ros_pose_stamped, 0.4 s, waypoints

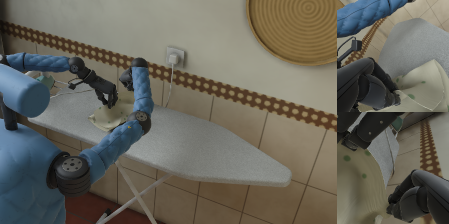R 783 -98 942, 43 -14 -89, 22 97 -5, 0, tips 16 44 123, 24 52 126, 6 47 125, -13 47 121. L 618 -73 941, 18 -14 -97, -22 96 -18, 0, tips 16 -38 125, 24 -50 125, 6 -53 126, -13 -48 121. Camera -645 -861 1930, 77 31 -56, 42 -91 7
right_pose: {position: {x: 0.7830, y: -0.0985, z: 0.9421}, orientation: {x: 0.102, y: 0.967, z: -0.049, w: 0.230}}
right_gripper: {position: 0.0000}
right_thumb: {thumb_x: 0.0162, thumb_y: 0.0436, thumb_z: 0.1230}
right_index: {index_x: 0.0239, index_y: 0.0524, index_z: 0.1255}
right_middle: {middle_x: 0.0056, middle_y: 0.0469, middle_z: 0.1245}
right_ring: {ring_x: -0.0126, ring_y: 0.0474, ring_z: 0.1214}
left_pose: {position: {x: 0.6185, y: -0.0732, z: 0.9415}, orientation: {x: -0.116, y: 0.987, z: -0.080, w: 0.080}}
left_gripper: {position: 0.0000}
left_thumb: {thumb_x: 0.0159, thumb_y: -0.0382, thumb_z: 0.1249}
left_index: {index_x: 0.0238, index_y: -0.0504, index_z: 0.1249}
left_middle: {middle_x: 0.0056, middle_y: -0.0528, middle_z: 0.1264}
left_ring: {ring_x: -0.0126, ring_y: -0.0478, ring_z: 0.1212}

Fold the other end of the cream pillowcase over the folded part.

right_pose: {position: {x: 0.7849, y: -0.0909, z: 0.9249}, orientation: {x: 0.103, y: 0.966, z: -0.050, w: 0.230}}
right_thumb: {thumb_x: 0.0204, thumb_y: 0.0708, thumb_z: 0.1095}
right_index: {index_x: 0.0219, index_y: 0.0321, index_z: 0.1164}
right_middle: {middle_x: 0.0056, middle_y: 0.0385, middle_z: 0.1198}
right_ring: {ring_x: -0.0130, ring_y: 0.0473, ring_z: 0.1214}
left_pose: {position: {x: 0.6200, y: -0.0652, z: 0.9249}, orientation: {x: -0.114, y: 0.987, z: -0.080, w: 0.080}}
left_gripper: {position: 0.0006}
left_thumb: {thumb_x: 0.0206, thumb_y: -0.0724, thumb_z: 0.1093}
left_index: {index_x: 0.0218, index_y: -0.0314, index_z: 0.1161}
left_middle: {middle_x: 0.0056, middle_y: -0.0405, middle_z: 0.1200}
left_ring: {ring_x: -0.0121, ring_y: -0.0474, ring_z: 0.1205}
